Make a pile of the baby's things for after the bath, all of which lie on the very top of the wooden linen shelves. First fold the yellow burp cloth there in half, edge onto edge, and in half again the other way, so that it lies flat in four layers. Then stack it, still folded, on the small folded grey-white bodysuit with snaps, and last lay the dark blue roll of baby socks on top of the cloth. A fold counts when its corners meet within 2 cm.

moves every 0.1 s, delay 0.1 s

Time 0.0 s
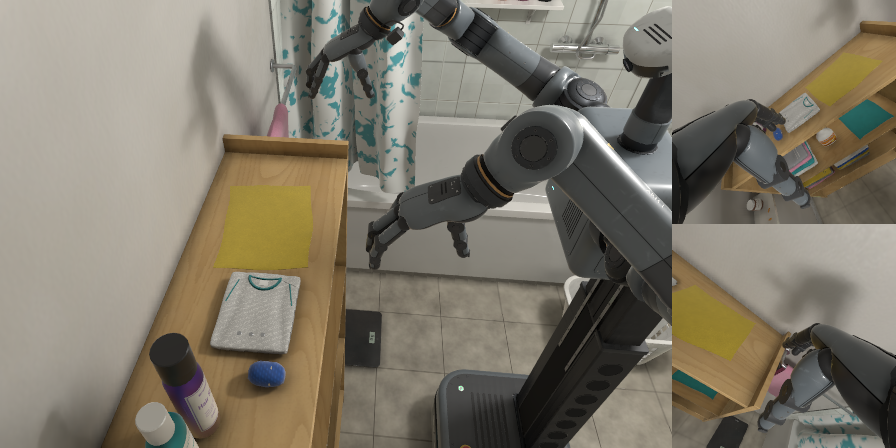C545 R504633477500600500401500511096t517487622i529606624m506607625r482607621e582627532 L530626364500600500599500489096t517513622i529394624m506393625r482393621e620625318

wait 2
L499500499
L497501496502499500500
L495502494503498500500
L493504492503497501500
L491505491504497501500
L489507491505497500500e493511496
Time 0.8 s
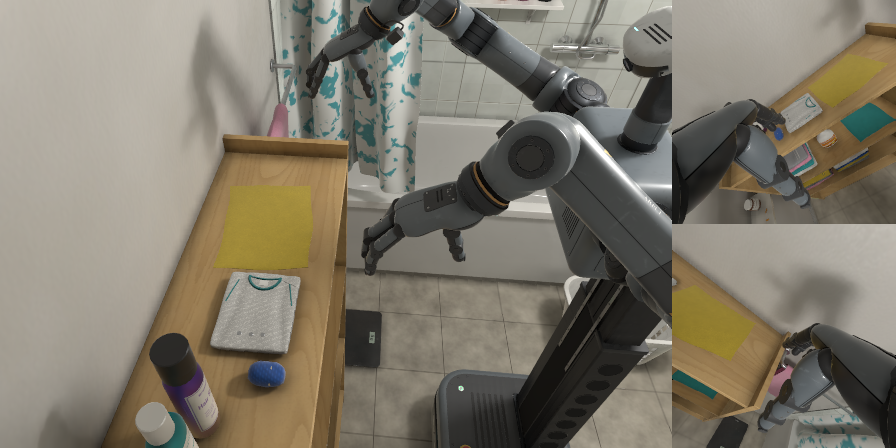C545 R504633478499600500401500511096t517487622i529606624m506607625r482607621e582627532 L528627361499600504600501492096t517513622i529394623m506393625r482393621e619628317

L487508493505497500500e490512496
L484509496505498500500e488512497
R500500501 L482512498505498499500e486512498
L481512502505498500500e484512499
L479513506505499500500e482510501
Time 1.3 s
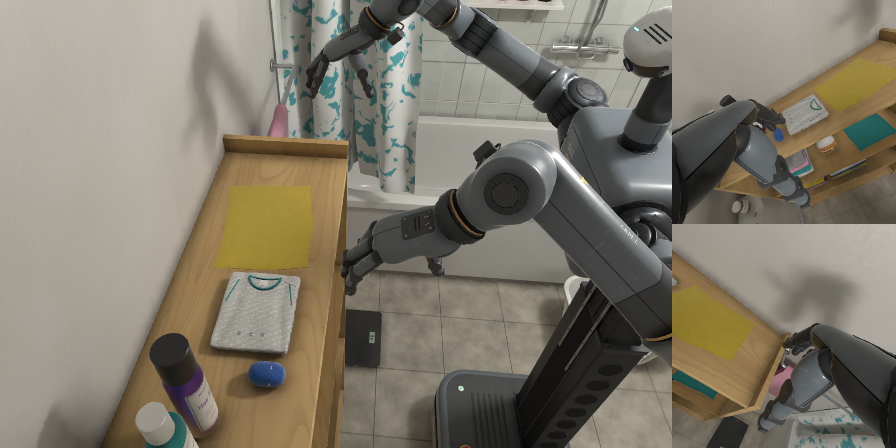C545 R504633477499600500401499511096t517487622i529606624m506607625r482607621e582627532 L520632358499599514600501497096t517513622i529394623m506393625r482393621e612634315

L478514511503500499500e480508503
L478513516502501499500e478505505
L478512521501501499500e477501507
L479511525500501499500e477498509
L481509527498502500500e479496510
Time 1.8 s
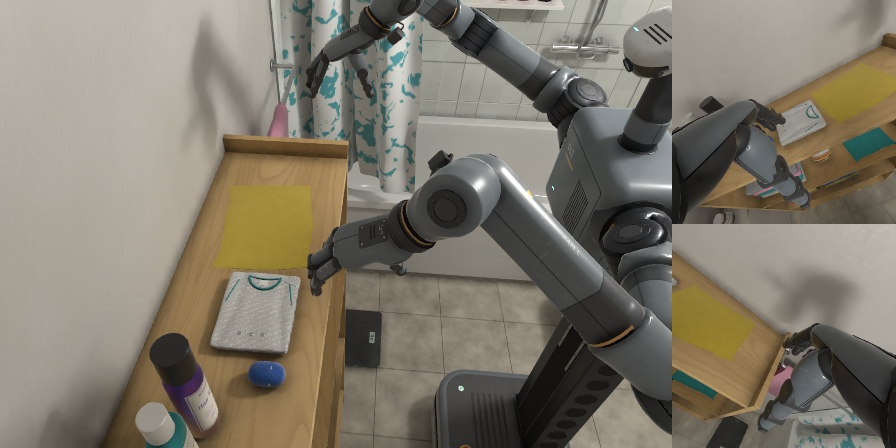C545 R504632477499600500401499511096t517487622i529606624m506607625r482607621e582627532 L508639366502598519600499497096t517513622i529394623m506393625r482393621e599637318

L483507528497502500500e479493512
L485505527496502501500e480490513
L487504526495502501500e483489513
L488503524494502501500e484487514
L490502521494502502500e488487512
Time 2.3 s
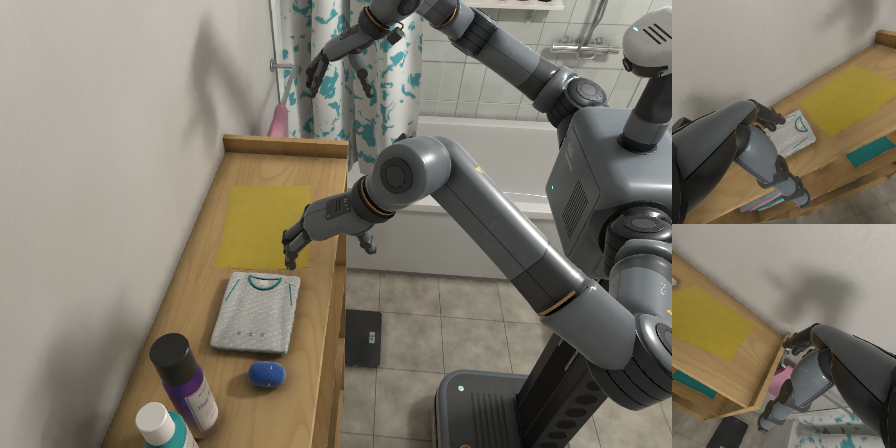C545 R504633478499600500401500511096t517487622i529606624m506607625r482607621e582627532 L499643380503599512600498493096t517513622i529394623m506393625r482393621e588631326

L492500518494501502500e491488511
L495499515495501502500e493489510
L496499512496501502500e495490508
L497499508496500502500e496493506
L498499505e497495505
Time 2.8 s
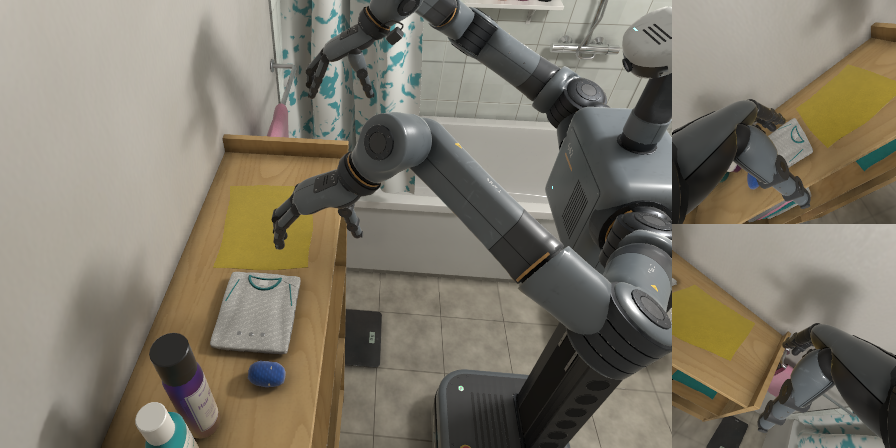C545 R504632478500600500401500511096t517487622i529606624m506607625r482607621e582627532 L495643388500600502600500491096t517513622i529394623m506393625r482393621e584626331

L499500502499500501500e499497502
hold
hold
hold
hold
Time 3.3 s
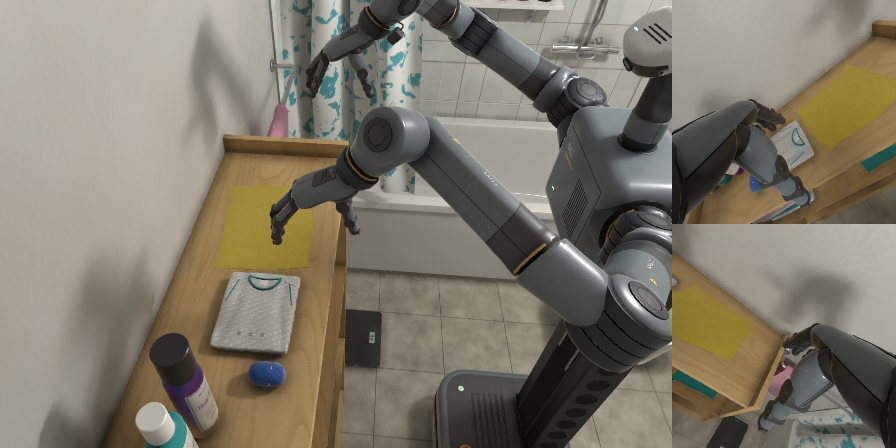C545 R504633477499600500401500511096t517487622i529606624m506607625r482607621e582627532 L494643389499600500600501491096t517513622i529394623m506393625r482393621e584625331

R498502499t500503501i500497501m500496500r500496500 L499501502t500497501i500503501m500504500r500504500
R495504497500499500500t500509502i499491501m500491500r501491500 L497503503t500491502i499509501m500509500r501510500
R491509495t500511502i499489501m500488500r501488500 L493506504t500489501i499511501m500512500r501512500
R486513492500498500500t500511501i499488500m500488500r501489500 L489509506t500489501i499512500m500512500r501512500
R480518489500497500500t500511500i499489500m500488500r501488500 L485513509t500489500i499511500m500512500r501512500
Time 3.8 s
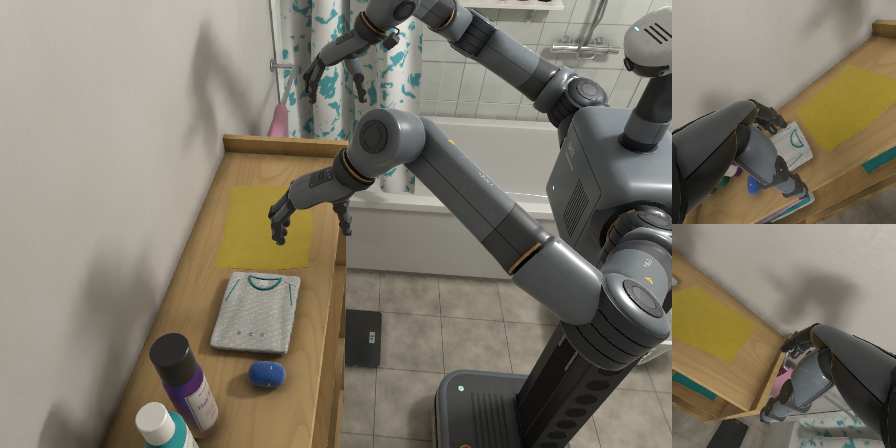C545 R501636475499600500400500509080t517498624i528594625m506595625r483595621e580628530 L491645391499600500600501492079t517502624i528406625m506405625r483405621e582626333

R475522487500497500500t500509500i499488500m500488500r501488500 L482516511t500489500i499512500m500512500r501512500
R472525484500496500500t500510500i499488500m500488500r501488500 L479518512t500489500i499512500m500512500r501512500
R470527482500496501500t500510500i499490500m500489500r501490500 L477520513t500489500i499510500m500511500r501506500
R469528482500496501500t500509500i500495500m500495500r500495500 L477521514t500491500i500505500m500505500r500505500
R468528482500496501500t500499500m500499500r500497500 L477520514500500500500t500497500i500503500m500503500r500504500
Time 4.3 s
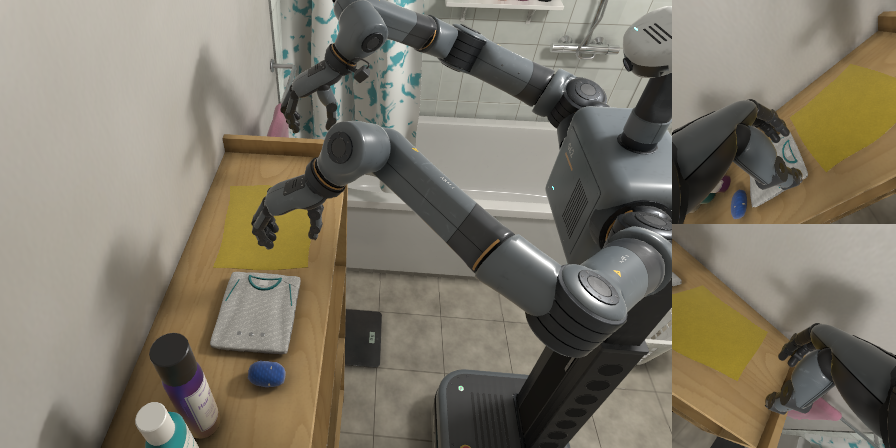C545 R485650467500600500400500501049t517513624i526578625m506578625r485579621e573634520 L480655398499600500600501492047t517486624i526422625m506422625r484420621e573629340

R469528482500496501500t500505499i500495499m500497499 L477520514t500498500e485505518
R470527483500496501500t500502500i500499500m500498500 L478520513t500498500i500503500m500502500
R472525484500496501500t500504500r500499500 L480518513t500499500i500501500m500501500
R474522485500496501500t500505499i500498500m500498500 L482516511
R479518488500497501500t500501500i500501500m500501500 L486513509i500499500
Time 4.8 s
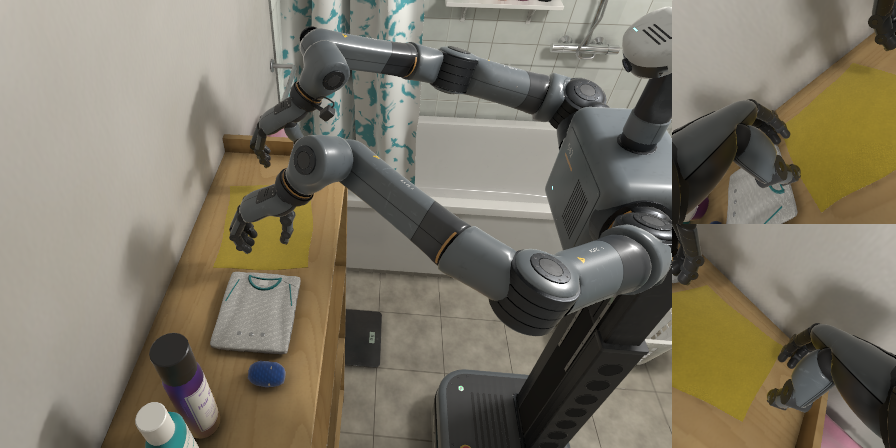C545 R469664458500600500400500494043t517517624i526576625m506576625r485577621e567639503 L468666405500600500600500492043t517484624i526424625m506423625r485423621e565633350

R484514491499498501500m500501500 L489510507
R490509493m500501500 L493507505
R495505496500499501500 L496504503
R498501499
hold
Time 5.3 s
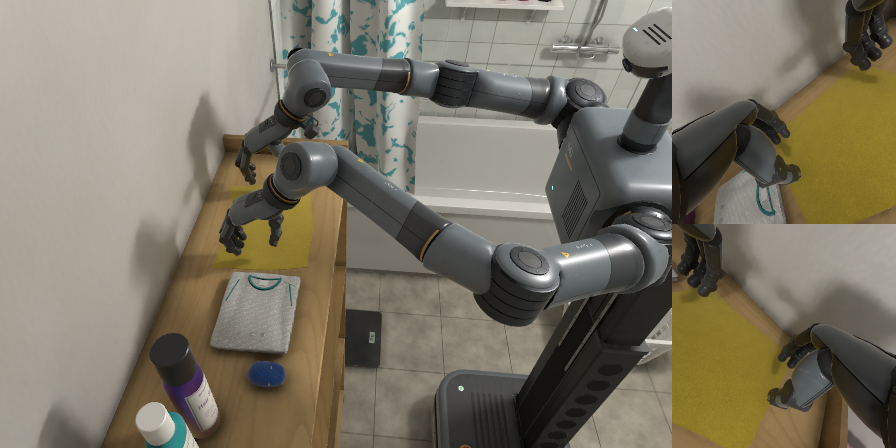C545 R464669454500600500400500491044t517517624i526577625m506577624r485577621e566640495 L464669407499600500600501492044t517484624i526423625m506423625r485423621e563635354

hold
hold
R501504499 L501503499
R501509498 L501508499
R502512499 L501512499
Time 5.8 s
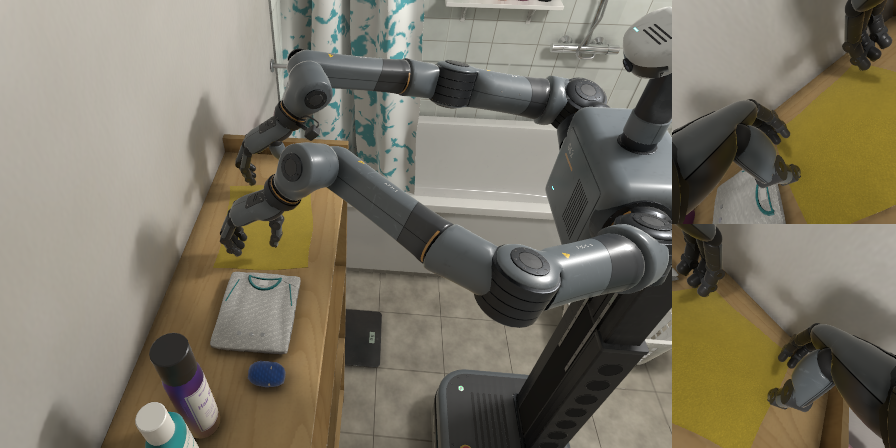C545 R464671454499600500400499491044t517517624i526577625m506577624r485577621e566641496 L464671406499600500600501492044t517484624i526423625m506423625r485423621e563636353

R502514499 L502513499
R501514499 L502513499
R501512499 L501511500
R501510499 L500509500
R501508500 L500508500
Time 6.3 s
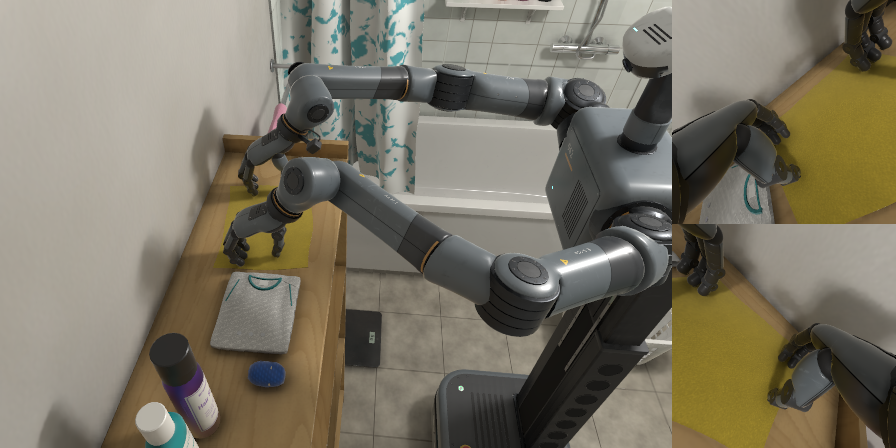C545 R464677453499600500400499491044t517517624i526577625m506577624r485577621e565644498 L464677406499600500600501492044t517484624i526423625m506423625r485423621e563638351

L501505501
Rt500499500
R498505500 L499505500
Rt500497500
Rt500501500i500497500m500498500r500497500 Lt500498500i500502500m500502500r500502500
R498506500t500505500m500499500r501494500 L498506500t501495500i500503500r501506500
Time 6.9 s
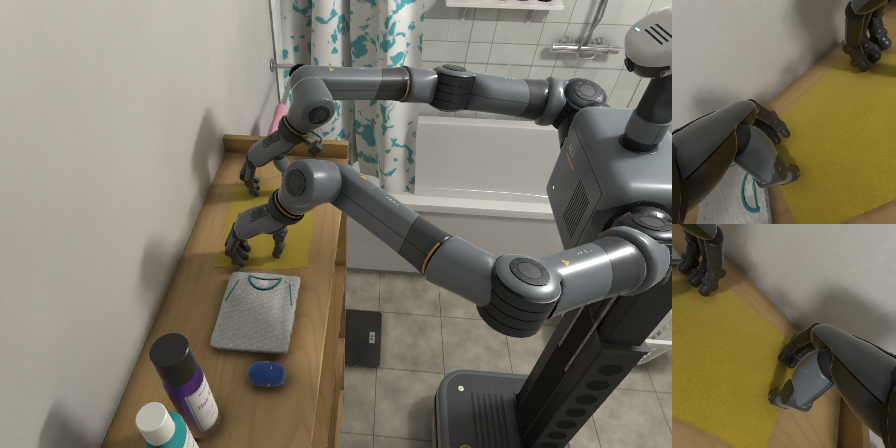C545 R465677454499600500400499491042t517518623i526577625m506577624r485577621e565644498 L465677406499600500600501492042t517482624i526424625m506423625r485423621e563639351

Rt501512498i499493499m500497499 L498507500t501488498i499507499m500503499
R498507500t502520496i499490498m500495499 Lt502481496i499510498m500505499r500505500
Rt502519496i499490498m500494499r500497500 Lt502480496i499511498m500506499r500503500
R496506501t501514497i499492499m500494500r500497500 Li499509498m500506499r500504500
Rt500508498i499493499m500495500r500496500 Lt500492498i499508499m500506500r500504500
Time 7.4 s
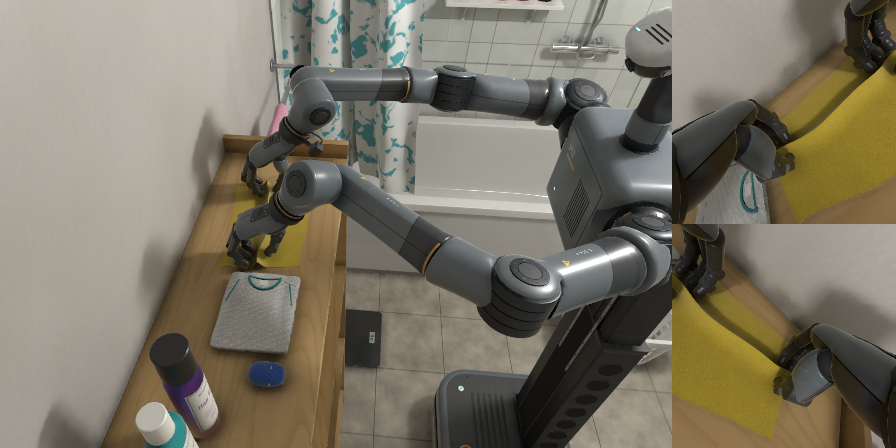C545 R464678453499600499400499491013t518538620i525566623m506569623r485570621e565645499 L464678406498600500600502492013t518462620i525435623m506431623r485431621e563639351

Ri500494499m500496500r500496500 Lt500495499r500505500
Rt500504499i500494499m500496500r500495500 Lt500496499i500506499m500504500r500504500
Rm500497500r500496500 Lt500496499i500505499m500504500r500504500
Rt500503500i500496500m500497501r500496500 Lt500496499i500505499m500504500r500504500
Rt500504500i500496500m500497501r500497500
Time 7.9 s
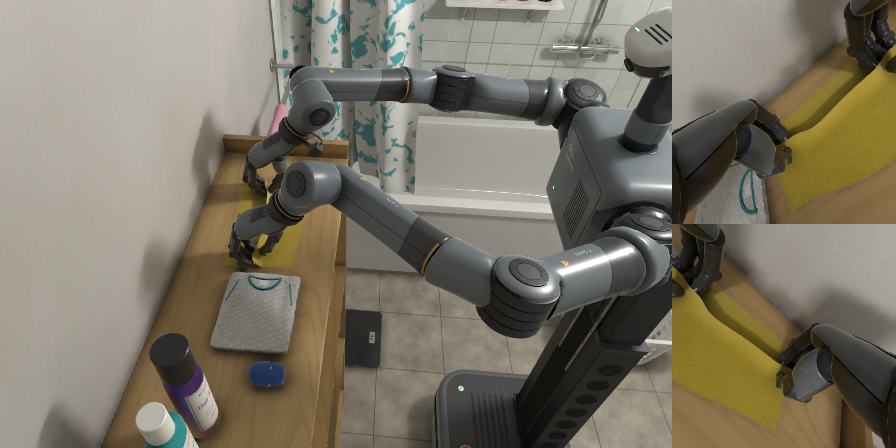C545 R465678453498600499400498491002t518543619i525560622m506564622r486563621e565645499 L465678406498600500600502491001t518457619i525441622m506437623r486437621e563639351

Rr500497500 Lt500496499i500504499m500503500r500503500
Rt501506498i500495499m500497500r500497500 Lt500495499i500505499m500503500r500503500
Rt501507498i500494499m500496500r500497500 Lm500503500
Rr500497500 Lt500494499i500506499m500503500
Ri499493498m500496499 Lt500493498i499507499m500504500r500502500
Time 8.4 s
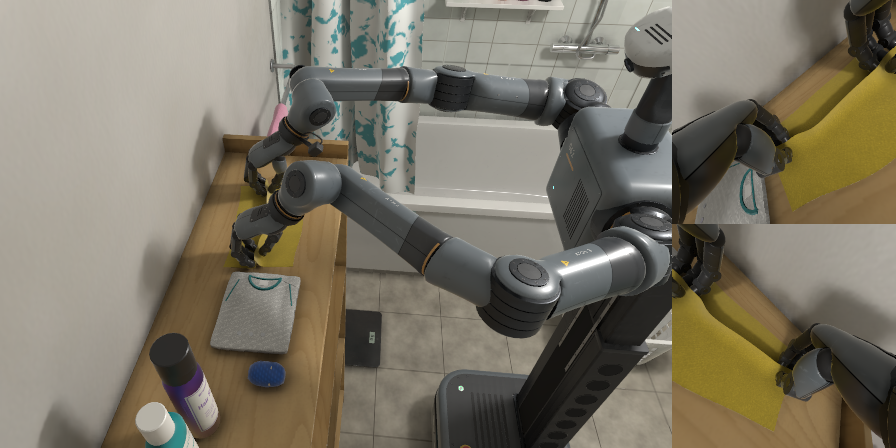C545 R465678453498600499400498491000t518543620i525559623m506561623r486559621e565645499 L465678406498600500600502491001t518457620i525441623m506438623r486441621e563639351

Rt501508497m500496499r500498500 Li499507498m500505499
Ri499492498m500496499r500498500 Lt501492497i499508498r500502500
Lt501491497m500505499r500502500
R499504501t501509497 L499505499
Ri499492497m500496499r500499500 L499504499i499509497
R499503501t501510496i499491497 L499503499t501490496m500505498r500502500
R499501501r500499500 L499502499m500506498
R499500501 L500501499
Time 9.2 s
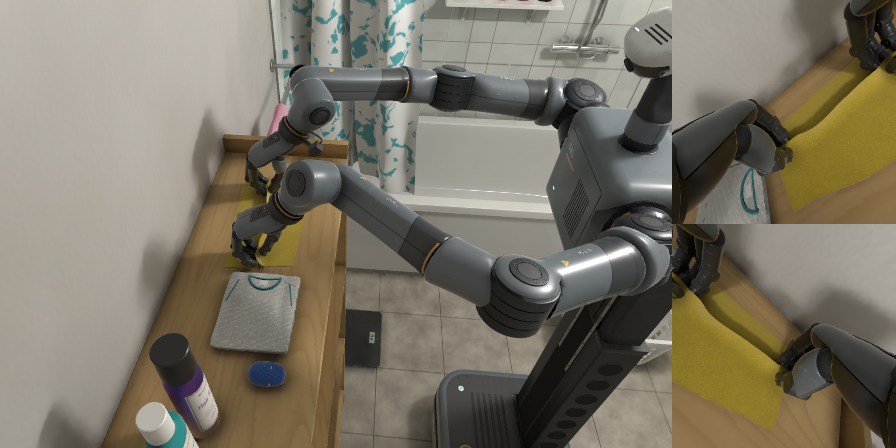C545 R465678453499600499400499491000t518543621i525559624m506559624r487556621e565645499 L465677406499600500600502491000t518457621i525442624m506440624r487445621e563639351

R499499501m500496498 L500499499
R500496501t501511496r500499500 L500496499
R500493500 L500493500t501489496i499510497
R500490500m500496499 L500490500e502492501
R501487500500500501500 L501487500
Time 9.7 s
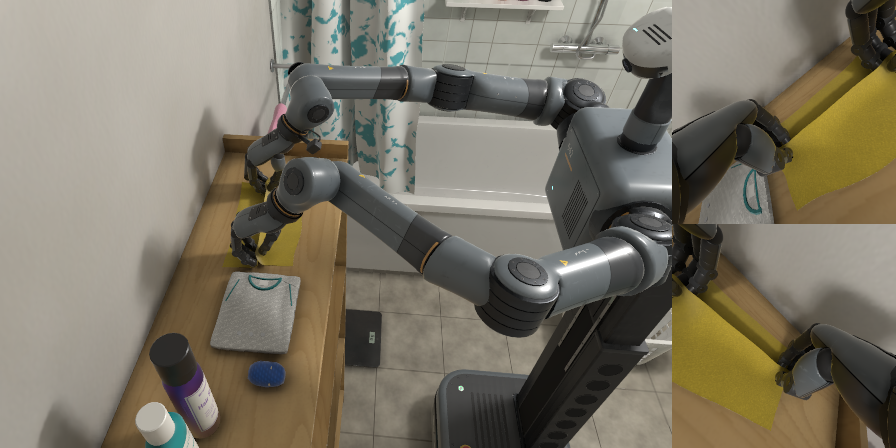C545 R464676454499600500400499491000t518543621i525559624m506559623r487555621e565643498 L464675406499600500600501492000t518458621i525442624m506441624r487445621e563637351

R501481500500500502500i499490497 L501480500500500502500i499510496r500501500
R501474500500500503500 L501475500500500504500t501488495m500506498
R501470500500500504500m500496499r500499500 L501470500500500504500
R501470500500500504500t501512495i499490496 L501469499500500504500
R501476501499500503500 L501476499500500503500
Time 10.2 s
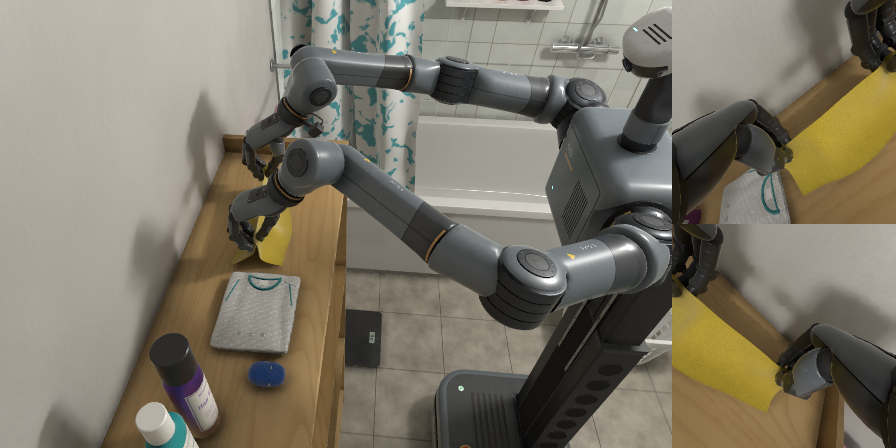C545 R464663453494600500401494491000t518543621i525558624m506557624r487554621e566637498 L465663406494600500599506492000t518458621i524442624m506441624r487446621e564633351

R501485501499500502500i499489496 L501485500500500502500
Rm500496498
R499499501 L499499500
hold
hold
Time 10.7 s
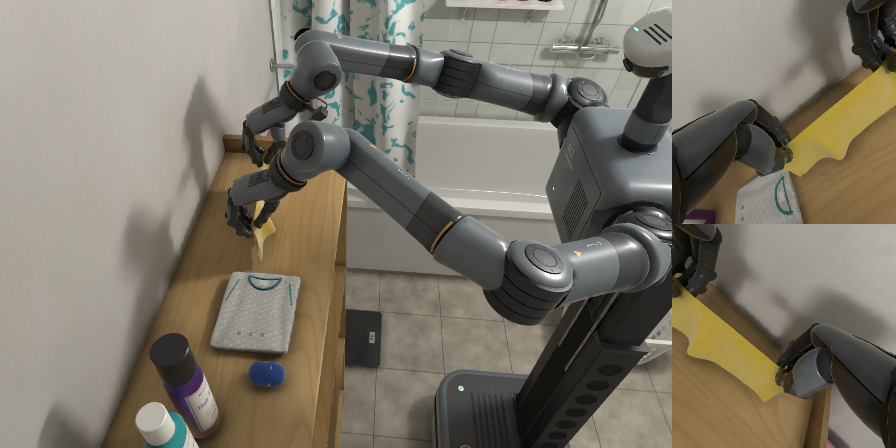C545 R464657454492600499401492491000t518543621i525558624m506557624r487554621e567636499 L465657406492600500599508492000t517458621i524442624m506441625r487446621e565632351

hold
R501500500
hold
hold
hold
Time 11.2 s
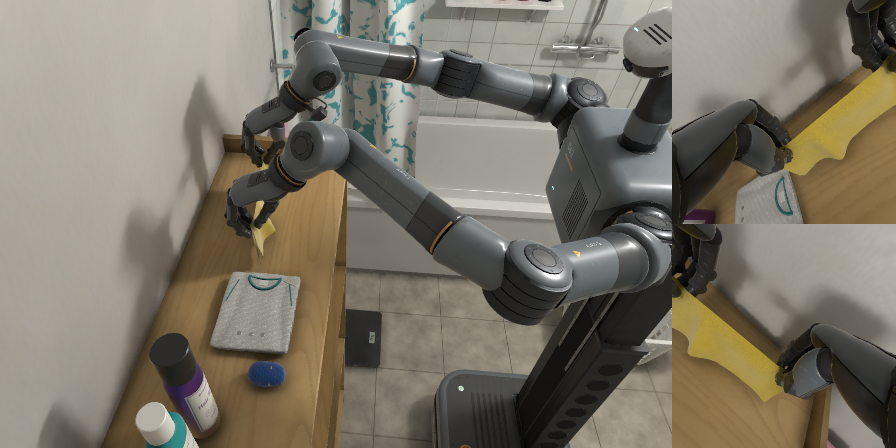C545 R465657454492600499401492491000t518543621i525558624m506557624r487554621e567636498 L465657406492600500599508492000t517458621i524442624m506441625r487446621e565632351

L500500500
hold
hold
hold
hold
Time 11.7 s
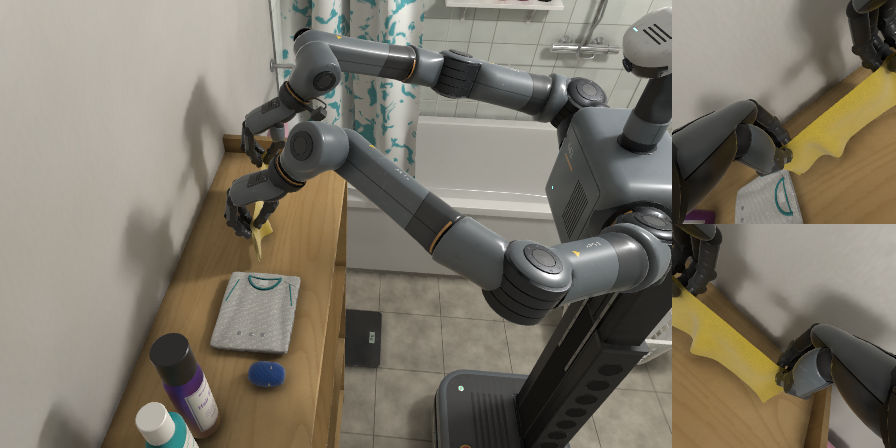C545 R464658454492600499401492491000t518543621i525558624m506557624r487554621e567636498 L465657406492600500599508492000t517458621i524442624m506441625r487446621e565632351

hold
hold
hold
hold
hold
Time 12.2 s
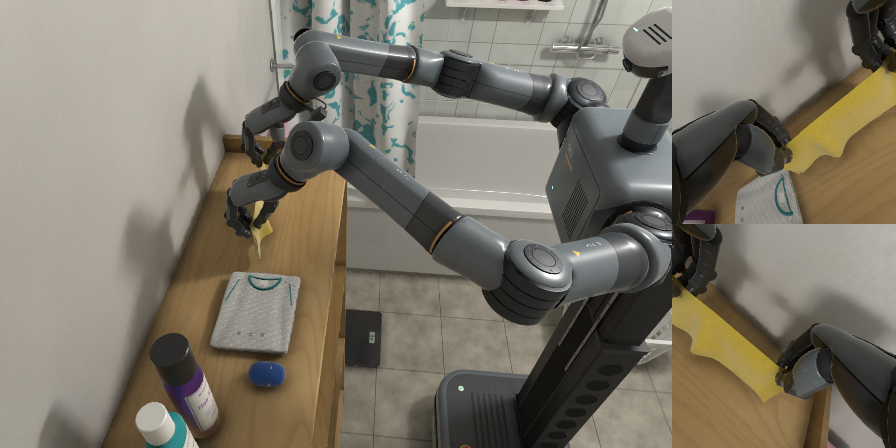C545 R464658454492600499401492491000t518543621i525558624m506557624r487554621e567636498 L465657406492600500599508492000t517458621i524442624m506441625r487446621e565632351

hold
hold
hold
hold
hold
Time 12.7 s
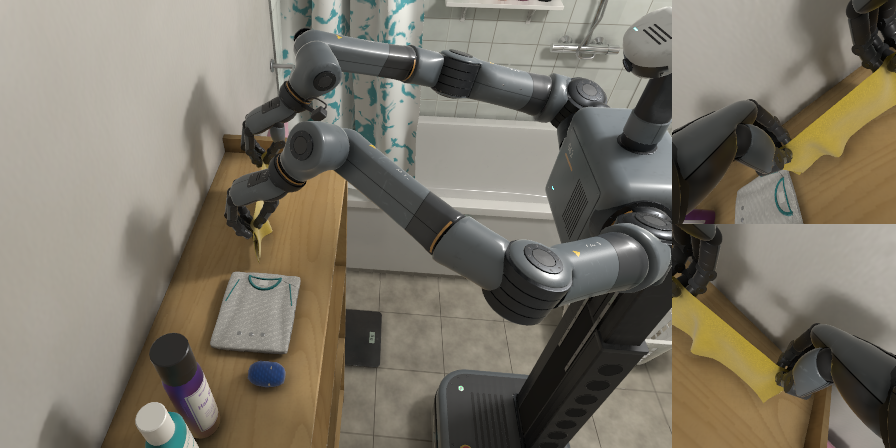C545 R464658454492600499401492491000t518543621i524558624m506557624r487554621e567636499 L465657406492600500599508492000t517458621i524442624m506441625r487446621e565632351

hold
hold
hold
hold
hold
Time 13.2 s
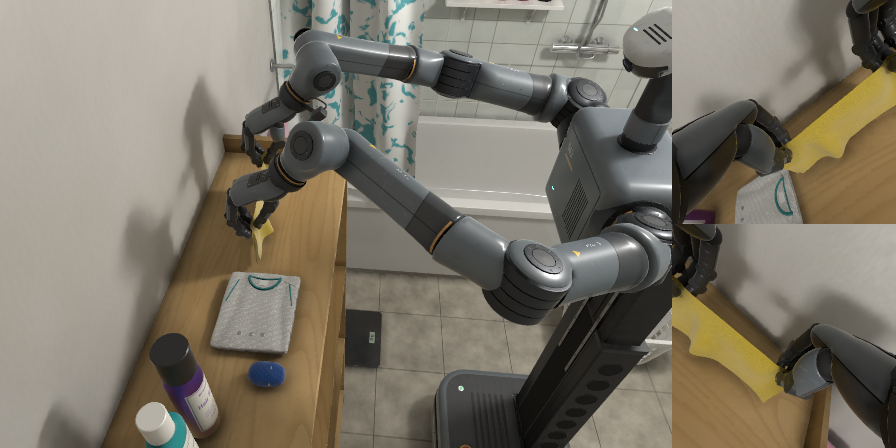C545 R464658454492600499401492491000t517543621i524558624m506557624r487554621e567636498 L465657406492600500599508492000t517458621i524442624m506441625r487446621e565632351

hold
hold
hold
hold
hold
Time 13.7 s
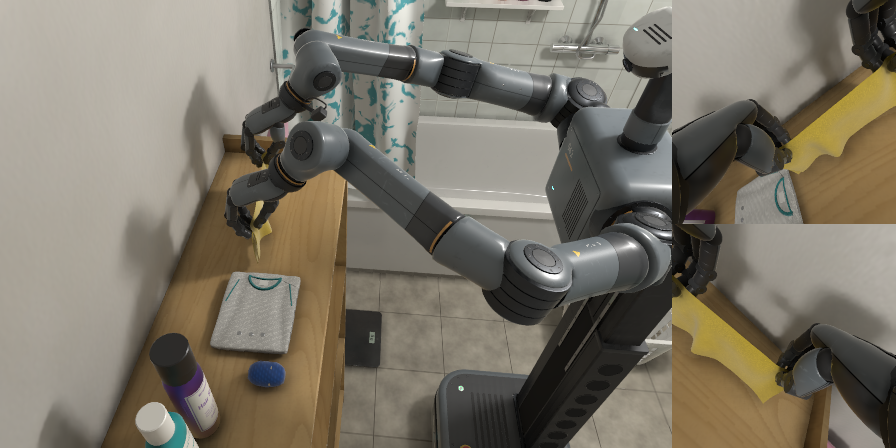C545 R464658454492600499401492491000t517543621i524558624m506557624r487554621e567636498 L465657406492600500599508492000t516458621i524443624m506441625r487446621e565632351

hold
hold
hold
hold
hold
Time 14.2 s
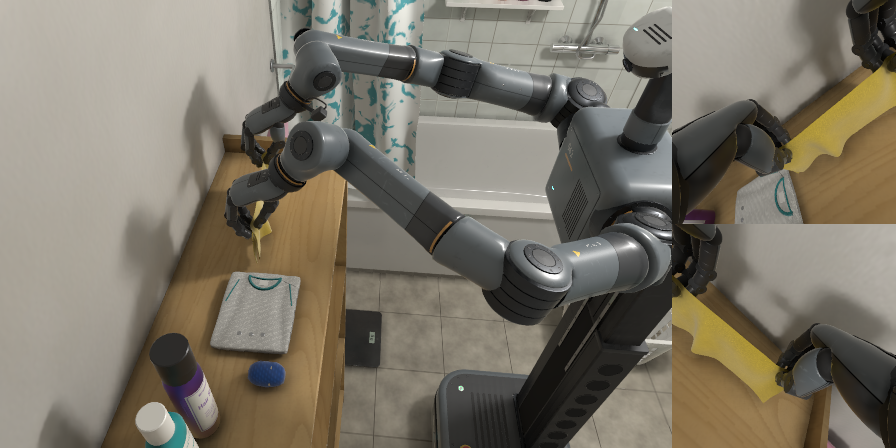C545 R464658454492600499401492491000t517543621i524558624m506557624r487554621e567636498 L465657406492600500599508492000t516458621i524443624m506441625r487446621e565632351

hold
hold
hold
hold
hold
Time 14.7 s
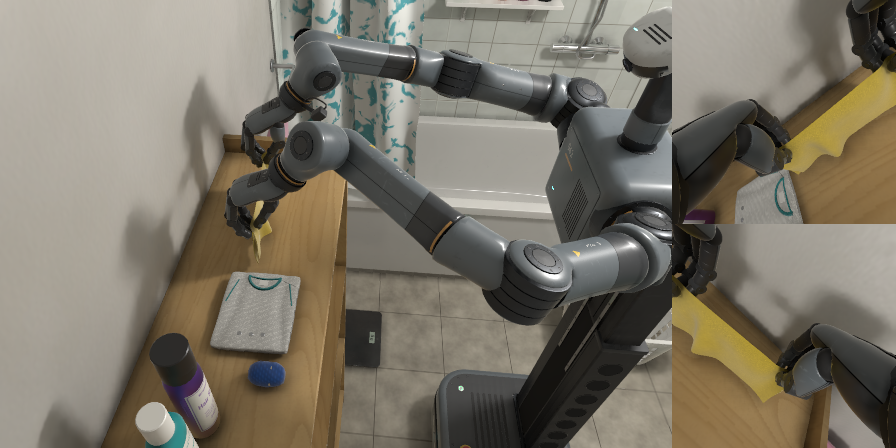C545 R464658454492600499401492491000t517543621i524558624m506557624r487554621e567636498 L465657406492600500599508492000t516458621i524443624m506441625r487446621e565632351

hold
hold
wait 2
R503502500500500502500 L503502500501500502500
R507505500500500504500 L507505500501500504500
R513509501500500507500 L513509500501500507500
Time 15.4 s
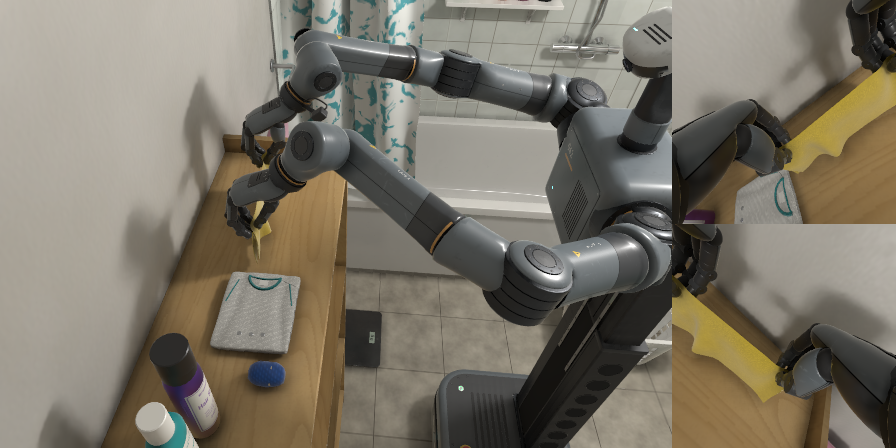C545 R465658454490599499401490491000t517543621i524558624m506557624r487554621e567637503 L465658406490599501599510492000t516458621i524443624m506441625r487446621e566632349

R519512501499500509500e507514540 L518511499501500510500
R525513501499500512500e511515544 L525513499501500513500e520505470
R529512501498500515500 L529513500501500515500e523506469
R530514501498500516500 L530515499502500516500e522508473
R528517501499500515500 L527516499502500515500e520512476
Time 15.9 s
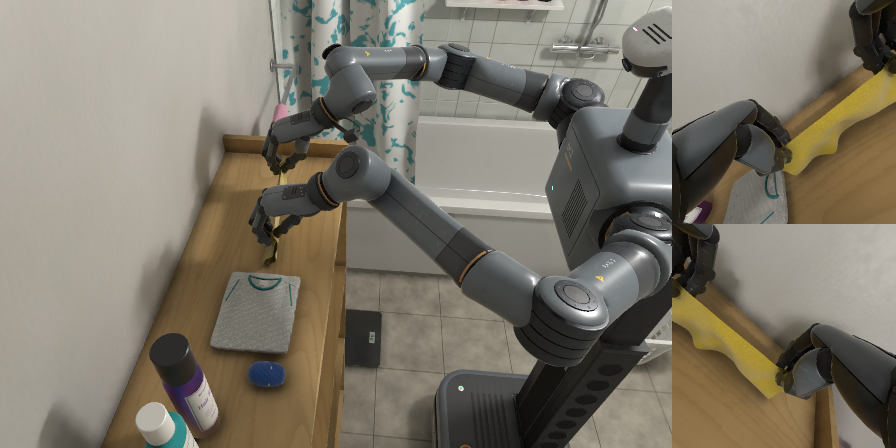C545 R476665454467594497406467492000t517543621i524558624m506557624r487554621e574644526 L476665406467594502594533492000t516458621i524443624m506441625r487446621e577636334

R523518500499500513500 L523517499502501514500
R519518500499500511500 L519517499502501512500
R516517500499500509500 L516518499501500509500
R515515501499500508500 L515516499501500508500
R512512501500500506500 L512512500501500506500
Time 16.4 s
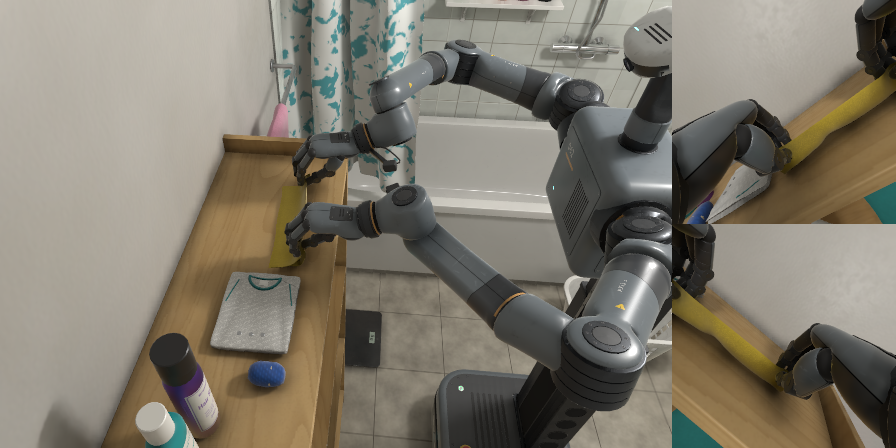C545 R487674453447585495416447493000t517543621i524558624m506557624r487554621e580649536 L487673406447585505584553493000t516458621i524443624m506441625r487446621e584643326

R509509501500500503500 L509508500500500503500
R504504500500500501500t501507497i499492497m500498499r500501500 L503504500500500501500t502492497i499507498m500504498r500499500
R499500500t500497501i500499499m500502500r500505500 L498501500t501502501i500501500m500500499r500495500
R496498500t500490502i500503500m500504501r499508500 L496498500500500500500t501509502i500497500m500498500r499492500
R496498500t500489502m500504501 L497497500t500510502i500496500m500497500
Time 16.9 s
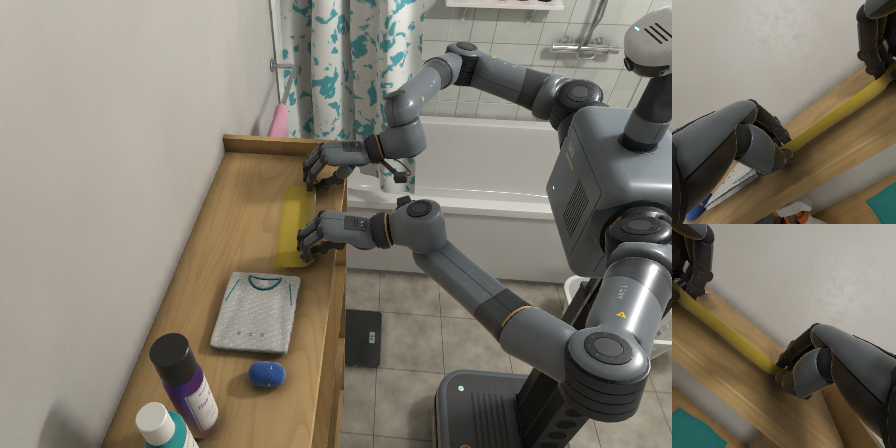C545 R490676454443582495418443493000t517542621i525558624m506558624r487556621e580650537 L490676406443582505582557493001t517459622i524442624m506441624r487444621e584644325

R498498499t500487502i501507501m500506501r499507500 L497497500t500512502i501492501m500494501r499493500
R498497499t500494501i500503500m500503500r500503500 L498498501t500505501i500496501m500497501r500497500
R498497499t500493500i501506500m500506500r499506500 L498498501t500506500i501494500m500494500r499494500
R498498500t500495500 L498498500
R501499500m500504500 L500499500
